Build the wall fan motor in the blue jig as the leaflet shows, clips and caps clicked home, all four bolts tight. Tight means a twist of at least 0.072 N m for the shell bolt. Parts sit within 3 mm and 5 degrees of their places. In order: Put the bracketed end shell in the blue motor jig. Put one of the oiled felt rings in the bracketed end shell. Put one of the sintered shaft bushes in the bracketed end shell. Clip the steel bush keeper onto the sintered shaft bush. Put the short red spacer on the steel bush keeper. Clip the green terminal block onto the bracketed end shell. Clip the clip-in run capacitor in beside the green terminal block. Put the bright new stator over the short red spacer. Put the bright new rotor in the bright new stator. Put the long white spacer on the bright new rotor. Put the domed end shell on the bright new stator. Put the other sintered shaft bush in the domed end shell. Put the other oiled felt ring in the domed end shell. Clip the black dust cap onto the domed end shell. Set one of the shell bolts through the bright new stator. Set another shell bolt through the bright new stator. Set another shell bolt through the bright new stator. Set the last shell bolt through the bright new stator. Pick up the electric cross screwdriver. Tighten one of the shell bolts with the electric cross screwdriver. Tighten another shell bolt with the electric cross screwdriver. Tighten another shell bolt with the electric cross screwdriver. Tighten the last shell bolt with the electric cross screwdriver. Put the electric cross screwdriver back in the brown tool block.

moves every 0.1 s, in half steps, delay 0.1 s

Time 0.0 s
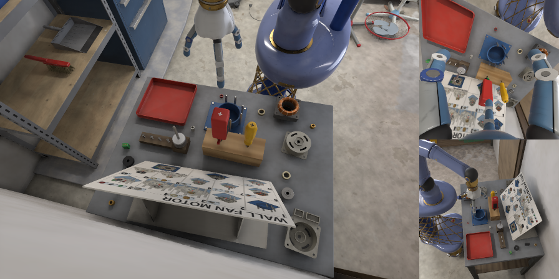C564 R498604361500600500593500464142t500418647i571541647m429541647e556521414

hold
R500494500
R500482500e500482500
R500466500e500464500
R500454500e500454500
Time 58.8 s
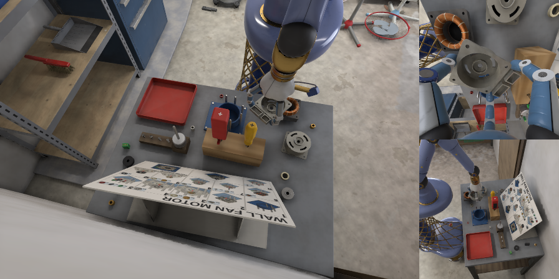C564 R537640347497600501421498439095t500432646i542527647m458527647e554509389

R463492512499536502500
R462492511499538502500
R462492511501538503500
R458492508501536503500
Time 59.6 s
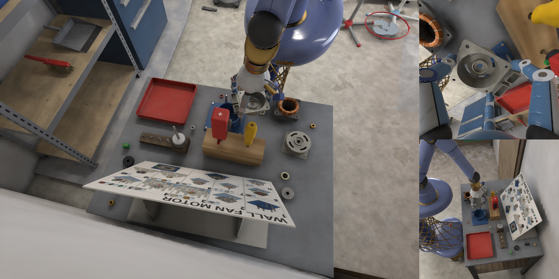C564 R520638352495600501401496489095t500432646i542527647m458527647e551509390

R445498514498536503500t499516501m513490498
R441504514499534502500
R442510512499530502500
R457520507499518502500
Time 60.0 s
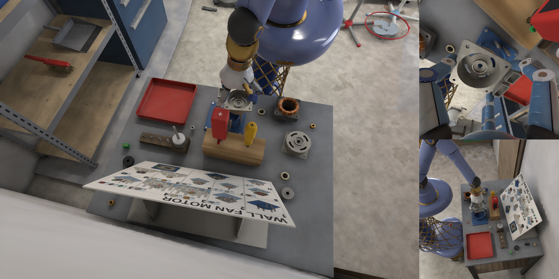C564 R509638354494600501401494516095t500433646i542527647m458527647e547510389

R477524506
R491516503
R497506501500500500500
hold
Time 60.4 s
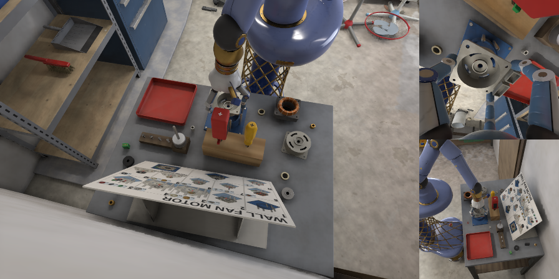C564 R502642356494600502403494524095t500433646i542527647m458527647e543513386

hold
hold
R501500503
R502504501501500498500
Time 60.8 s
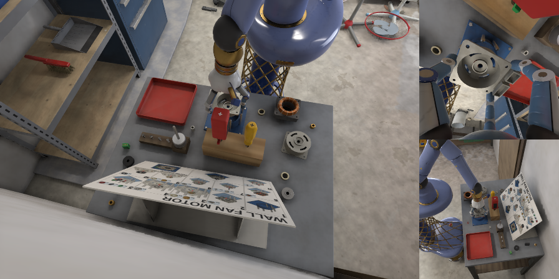C564 R502642356494600502403494524095t500433646i542527647m458527647e543513385

R500516500
R500530500
R500540500t499515501i487490498m513490498
R502540501t499515501
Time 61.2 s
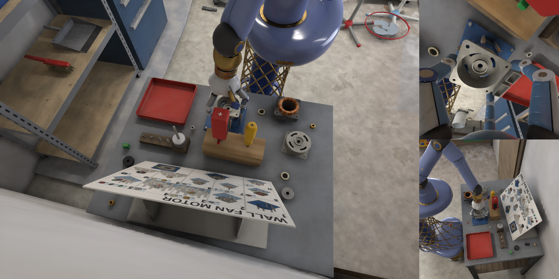C564 R503647356495600502403494524095t500433646i542527647m458527647e542515383

R500534500t499515501
R500526500t499515501
R502518501t499515501
R503512499t499515501
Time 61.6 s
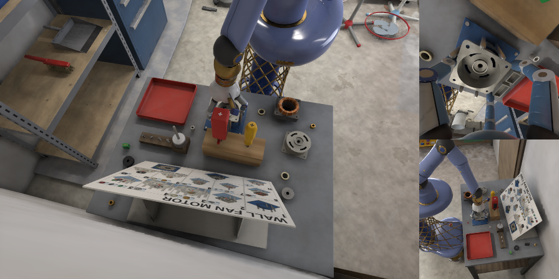C564 R503654356495600502403494524095t500433646i542527647m458527647e539520379

R503504499t499515501
R503500499t499515501
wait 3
R502500501t499507501i493494499m506494499
Rt500499500i500499500m500499500
Ri501500500m499500500
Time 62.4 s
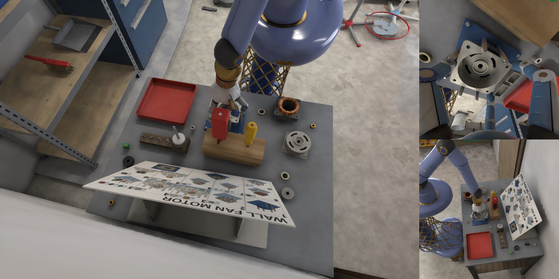C564 R503655356495600502403494524097t500433646i542529647m458529647e538521378

Rt500498500i501500500m499500500
Rt500498500i501500500m498500500
Rt500497500i502501500m498501500
Rt500496500i511505500m488505500
R498500499t500493500i516507500m484506500
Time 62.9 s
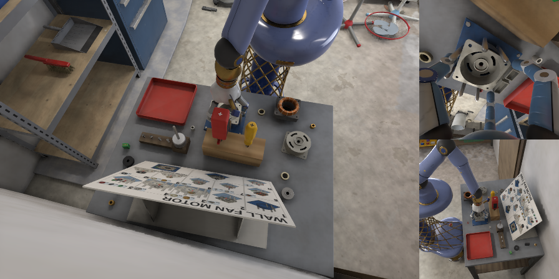C564 R503655356495600502403494524101t500430646i544529647m456530647e538521378

Rt500492500i516506500m484506500
R500500500t500497500
Rt500502501
Rt500505501
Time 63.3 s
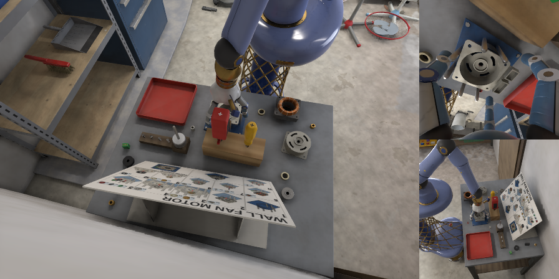C564 R503655356495600502403494524132t500423646i562537647m438537647e538521378

hold
Rt500502500
R500492500
R500480500
R503472499
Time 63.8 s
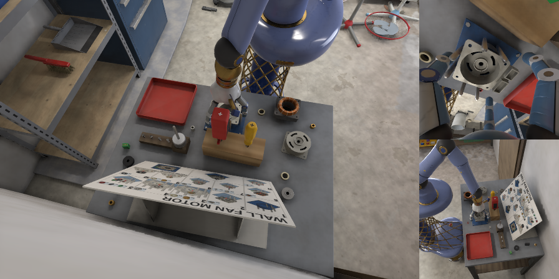C564 R503654356495600502403494524129t500427647i562537647m437537647e538520378

R503472499
R502480501
hold
R498498499
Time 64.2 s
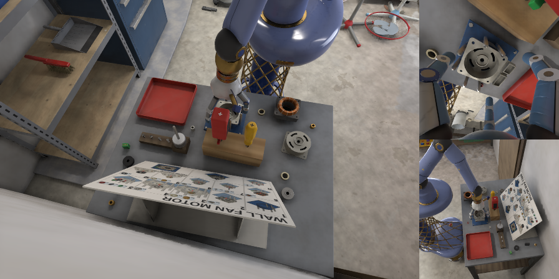C564 R504649356495600502403494524129t500427647i562537647m437537647e541517381

hold
hold
hold
R511482498500498500500t500505500i496497500m504497500
R524466492500496500500t500511500i491494500m508494500
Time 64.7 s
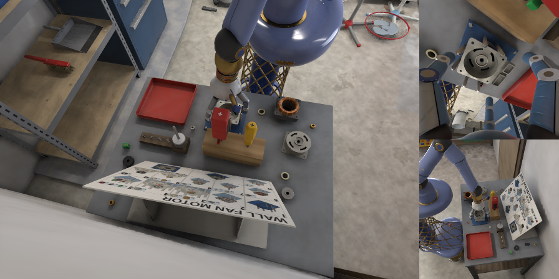C564 R503649356495600502403494524129t500427647i562537647m437537647e541517381

R550468483500484500500t500511500i491494500m509494500
R569480476503472499500t500508500i491494500m509495500
R574492475504466498500t500505500i490494500m509495500
R570500477502464497500t500504500i490495500m509495500
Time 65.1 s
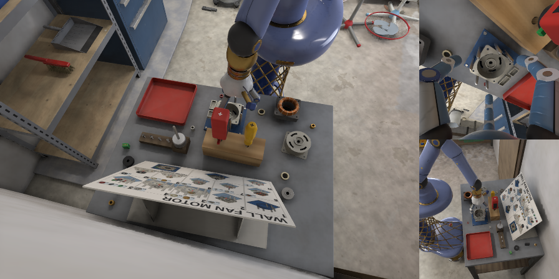C564 R513643352494600502401494513106t500439647i553530647m447531647e548513384

R563504477501462498500t500505500i490495500m510494500
R559504476501464498500t500507500i490494500m510494500
R554504476502464497500t500508500i490494500m510494500
R551506474501464496500t500508500i490494500m510494500
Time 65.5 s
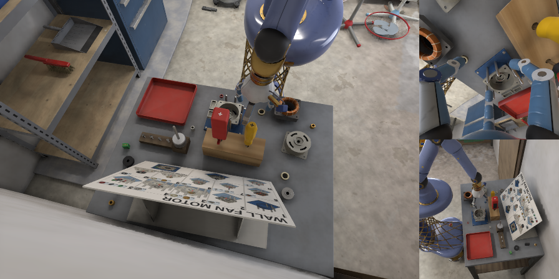C564 R526644347495600502401495486084t500445647i541524647m458524647e554513384

R546506470499464497500t500508500i489494500m511494500
R541504467499462497500t500511500i489494500m511494500
R538504465501462498500t500512500i494496500m510494500
R534506463501464498500t500513500i495497500m505497500
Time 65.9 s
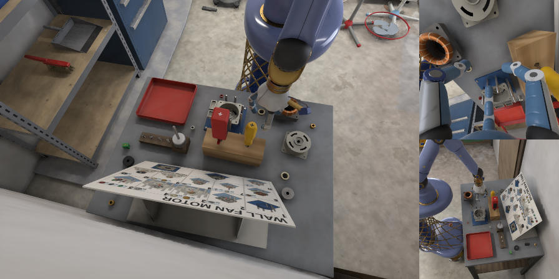C564 R537645340497600502410498457054t500458647i527516647m472516647e556515381

R534506460499464497500t500513500i497498500m504498500
R529506457499464497500t500504499i492496498m507496498
R524504453499464497500t500512495i481489492m518489492
R521504449499464497500t500503499i498499499m502499499
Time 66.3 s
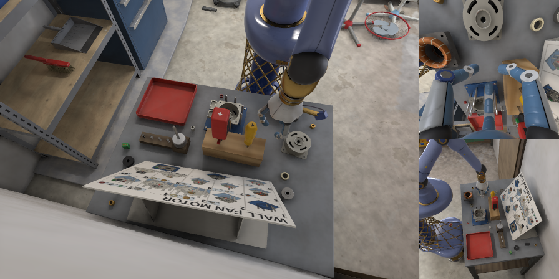C564 R544646331498600501424499435035t500471646i520512646m480512646e557519377

R518504447499464497500t500509498i494496497m506497497
R514506447500464500500t500498503i510506504m490506504
R513508441498464499500t500497502
R511510436498462499500
